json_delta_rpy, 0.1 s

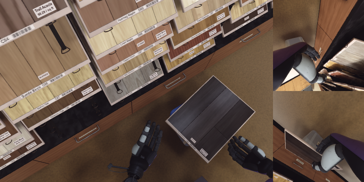R 418 -572 299, 97 20 13, 13 3 -99, 63, tips 26 37 217, 37 126 220, 7 127 219, -22 128 213, -48 131 191. L 763 -98 507, 52 -74 42, -23 35 91, 97, tips 27 -20 218, 37 -144 220, 7 -143 220, -22 -145 213, -48 -148 191. Camera 533 125 1899, 30 -19 -93, -53 -85 0

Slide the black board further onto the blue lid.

{"right": {"position": {"x": 8.2, "y": 4.0, "z": -0.7}}, "left": {"position": {"x": 11.7, "y": -2.1, "z": 2.0}, "rotation": {"roll": 2.0, "pitch": 0.9, "yaw": 2.7}}}
